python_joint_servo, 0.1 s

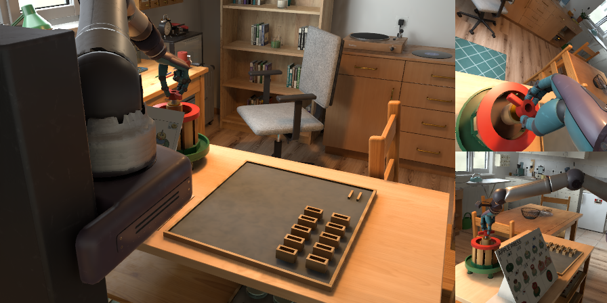R joints -37 74 -19 36 -18 54 70, 732 310 234, -2 -2 -100, 89 -45 -1, 25, tips 16 25 124, 24 67 125, 7 65 125, -10 43 56, -22 42 51. Torso joints 841. Base. Camera -424 -427 651, 82 39 -41, 43 -90 1
arm.servo_j([-0.654, 1.288, -0.325, 0.636, -0.314, 0.950, 1.216])
arm.gripper.move(0.025)
arm.move_thumb(0.016, 0.025, 0.124)
arm.move_index(0.024, 0.067, 0.125)
arm.move_middle(0.007, 0.065, 0.125)
arm.move_ring(-0.010, 0.043, 0.056)
arm.move_little(-0.022, 0.042, 0.051)
torso.move(0.841)
base.move(0.000, 0.000, 0.000)

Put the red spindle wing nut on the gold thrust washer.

arm.gripper.move(0.030)
arm.move_thumb(0.016, 0.022, 0.124)
arm.move_index(0.024, 0.070, 0.125)
arm.move_middle(0.007, 0.068, 0.126)
arm.move_ring(-0.010, 0.042, 0.056)
